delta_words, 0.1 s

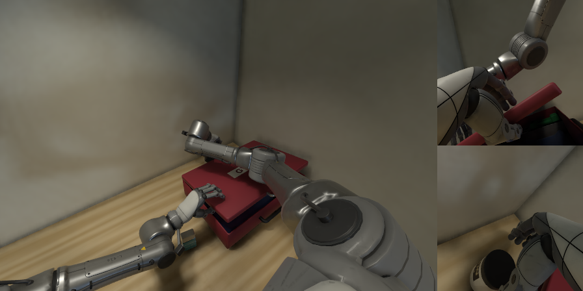R -44 611 786, 2 100 2, 48 -2 88, 91, tips 10 -3 134, 25 105 136, 7 105 135, -11 105 131. L -1 556 422, 75 49 45, -30 85 -44, 33, tips 15 -26 134, 25 -75 135, 7 -75 135, -11 -75 131. Base. Head -41 36. Camera 1525, 0 59 81, 100 0 0

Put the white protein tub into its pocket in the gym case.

R down 10 tipaway 0 close 1t500500500m500500500r500500500 L up 1 tipaway 0 close 4t501496500 B500500500 E500500
